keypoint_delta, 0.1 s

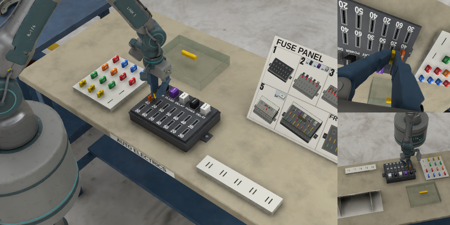R -136 1121 1249, -4 100 2, -76 -4 65, 8. Base. Camera 1221, -6 70 71, 100 8 0

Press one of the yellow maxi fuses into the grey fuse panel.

R501507499495500508507500497 B500500500
